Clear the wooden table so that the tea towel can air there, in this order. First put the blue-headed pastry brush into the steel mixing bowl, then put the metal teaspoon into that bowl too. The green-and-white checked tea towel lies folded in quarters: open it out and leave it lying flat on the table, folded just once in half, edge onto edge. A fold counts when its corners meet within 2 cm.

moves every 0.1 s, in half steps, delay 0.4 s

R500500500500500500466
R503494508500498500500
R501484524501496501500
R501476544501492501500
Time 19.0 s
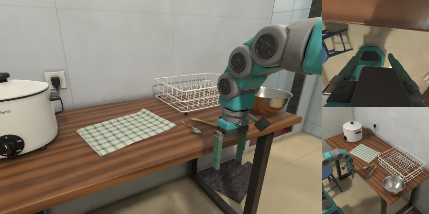C520 R549589365500600500589500545080e572503311

R500466562503488503500
R498460578504486501500
R500454585506486503500
R500456588506484503500
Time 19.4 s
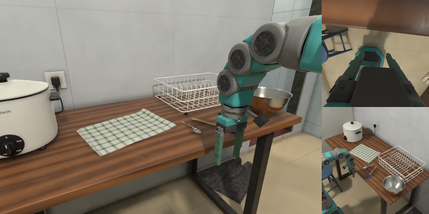C520 R549586370500600501588500548058e572503315

R500454591506482503500
R497458591508478503500
R497460593513476504500
R498468598514480506500
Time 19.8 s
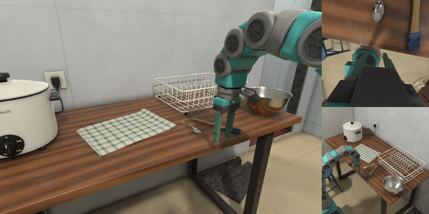C520 R549574390497600503581501559046e571503329

R497478602517486506500
R498504592514488503500
R498536575506486500500
R500552551497488500500
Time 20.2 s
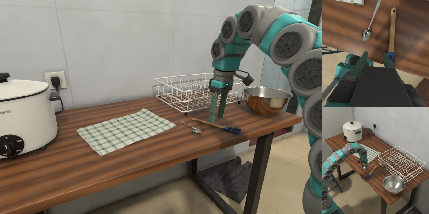C520 R549567409493599509572499570046e569506345

R500552528494494500500
R501532510496500499500
R501510501
R500500500
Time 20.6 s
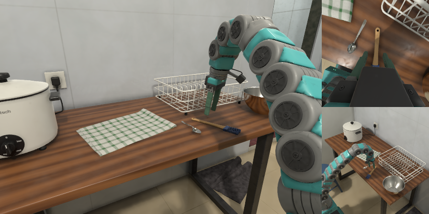C520 R549573425491599510565498576046e566514360

hold
hold
hold
hold
R501498499
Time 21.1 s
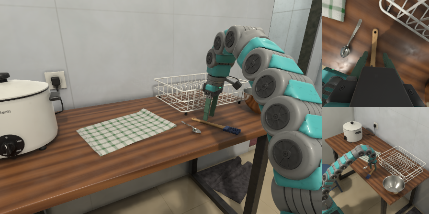C520 R549578427492599509565499576046e565516362

hold
hold
R507504487499500499500
R513510479496500496500
R513512482496500496500
R509514489494500497500
R506508494
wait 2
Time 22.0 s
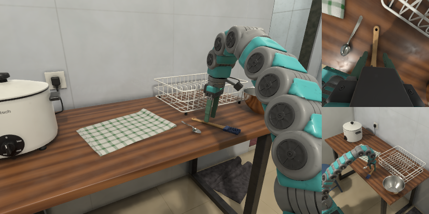C520 R550579424494600507565499576046e566515360

hold
R500502500
R500506500
R501508499
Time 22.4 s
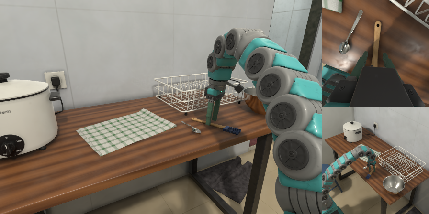C520 R551581423495600505565500576046e566516361

R501508499
R501508499
R501508499
R501508499
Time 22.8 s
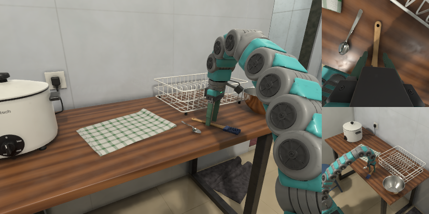C520 R551582423495600505565500576046e566516361

R501508499
R500508497
R501498499
hold
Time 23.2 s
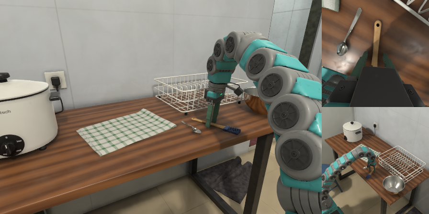C520 R551584423494600505565500576046e567516361

hold
hold
hold
hold
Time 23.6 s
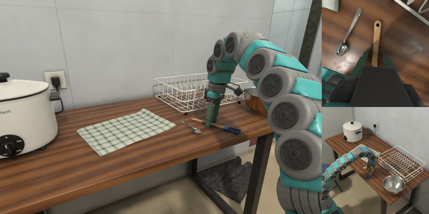C520 R551584423494600505565500576046e567516361

R500496497
R500494497
hold
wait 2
R501498499500500500460
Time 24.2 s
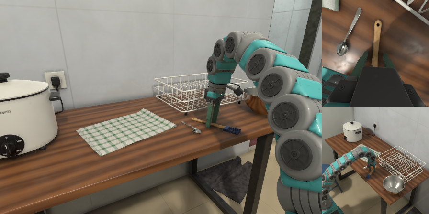C520 R551584423495600505565500576046e567516361

R501498499500500500460
R501498499500500500460
hold
R500498500500500500462
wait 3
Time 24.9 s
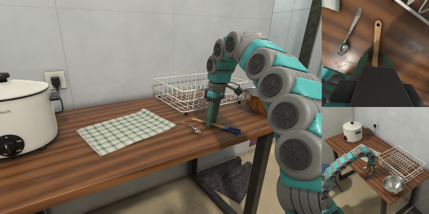C520 R551584423495600504565500576034e567516361

R504488501
R507470504504500501500
R517450511511500503500
R534436523517502506500
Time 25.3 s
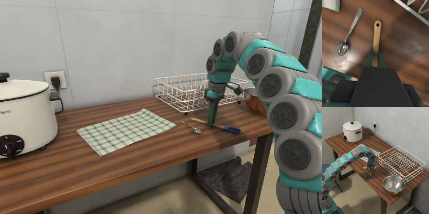C520 R551584423495600504565500576017e566516361

R549432536521504507500
R556434543521504507500
R559434545524504507500
R562436545530504507500
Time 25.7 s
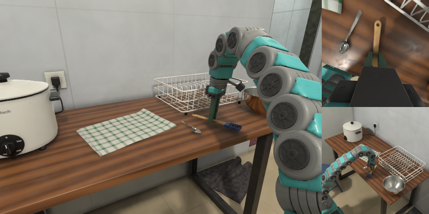C520 R553576425493599510565497576017e569514359

R563430547534504509500
R563428547534504509500
R562432548535504507500
R562434548535504507500
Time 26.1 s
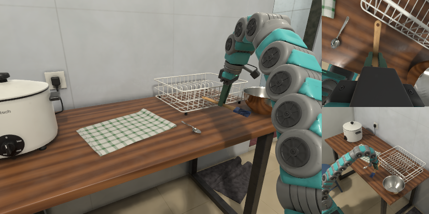C520 R568560436488595529568487572017e577512358

R566434550537504509500
R568440551534506509500
R571444551534506509500
R571458551530504507500
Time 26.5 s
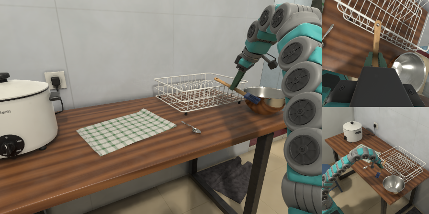C520 R580546445484585550571475566017e587511355

R571482548523504509500
R571514548513504510500
R561546541501504510500
R547568530491504511500
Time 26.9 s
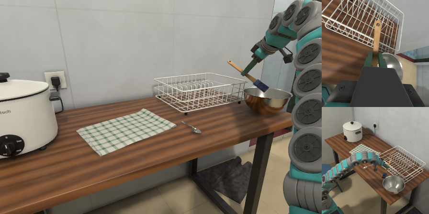C520 R595534456480570569575465557017e596515357

R531564517489502511500e538532527
R520552509490500507500e532512510
R508536503494500503500e518500501
R503516497496500501500e508500500
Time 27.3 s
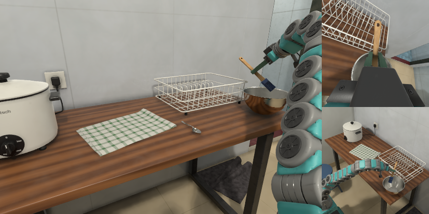C520 R609540465478565573579468553017e604527368

R500500497
hold
hold
hold
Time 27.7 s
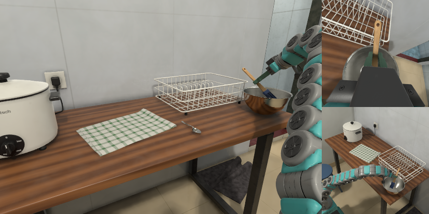C520 R613550468475568569580475554017e609528369

hold
R496496496
hold
hold
hold
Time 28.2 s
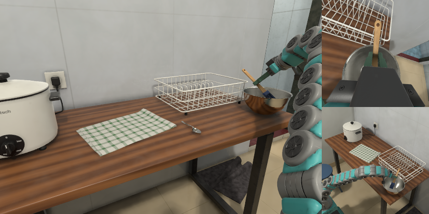C520 R613550468475568569580475554017e609528369

R499514501497500500500
R499530507496500501500
R499534507493500501500
R499532501493500501500
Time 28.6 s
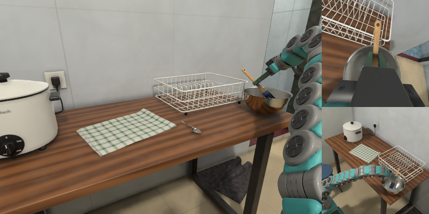C520 R613550467475568569580475554017e609527369

R497532500494500500500
R499528499494500500500
R500526497493500501500
R501522496493500501500
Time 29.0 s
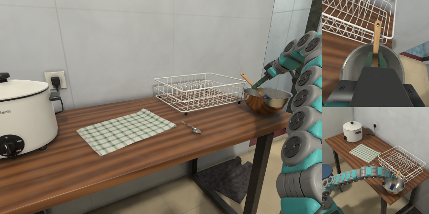C520 R613558469474571565581479555017e609530371

R500512497
hold
hold
hold
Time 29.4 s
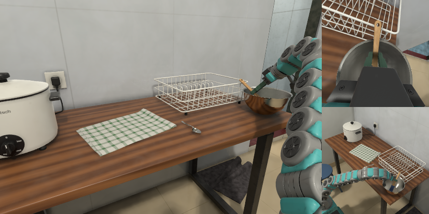C520 R613564469474574562581482556017e609532373

R500498497500500500518
hold
hold
hold
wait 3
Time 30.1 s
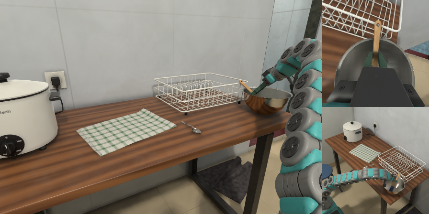C520 R613564469474574561581482556017e609532373

hold
R500488492
R501472482503500500500
R493454470503502500500
R476442459500504497500
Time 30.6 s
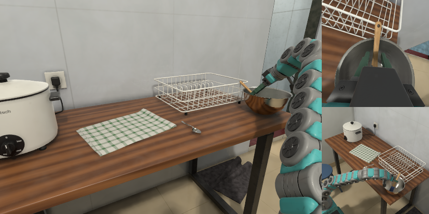C520 R613564469474574561581482556035e609532373

R451442453496506496500
R427462452489506497500
R414484453482508499500
R408502453476508499500
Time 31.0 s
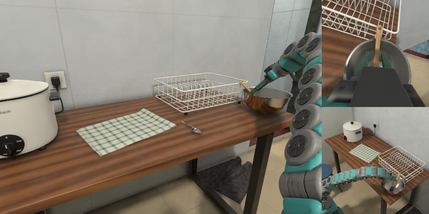C520 R611556463475574562582481555035e608525366

R408512453476508499500
R411516453477510497500
R410520452476510496500
R410528452475508494500
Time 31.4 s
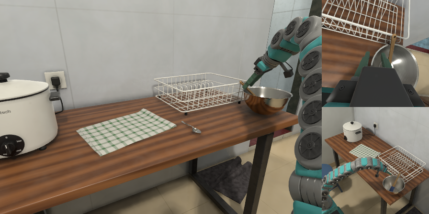C520 R592552453480582554584486552035e596515359

R410528454476508496500
R411528456479510499500
R411530456479510499500
R411530453479508496500
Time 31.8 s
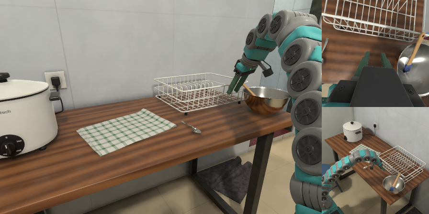C520 R573557443487590541588492547035e582511356

R412530454479508496500
R410530454480510497500
R414534456482510499500
R418534460486508500500
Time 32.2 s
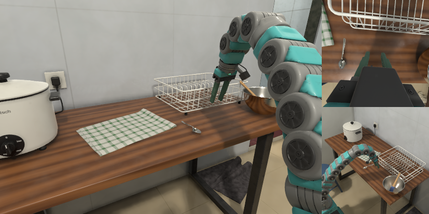C520 R550565432493596526591496541035e568511356

R434534467489506500500
R455534474490502499500
R473526484492500500500
R490512493
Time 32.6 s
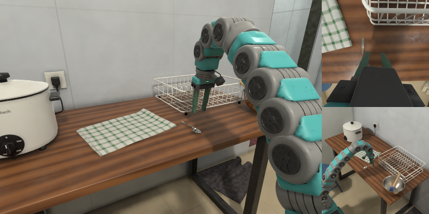C520 R533572424496599515594499535035e555513357

hold
hold
hold
hold
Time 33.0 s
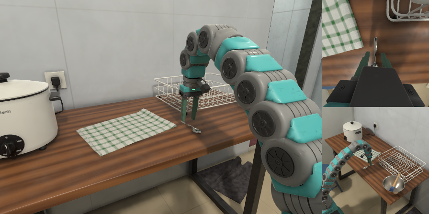C520 R526578421496599510594500534035e550515358

hold
R504498501
hold
R503500500
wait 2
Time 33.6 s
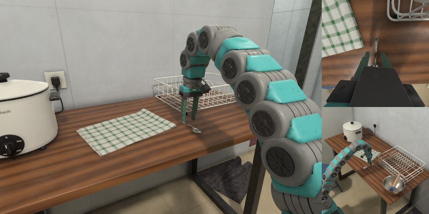C520 R527577421496599510594500534035e550515358

R501504499500494500500
R503510497500490500500
R503514497
R503516500500496500500
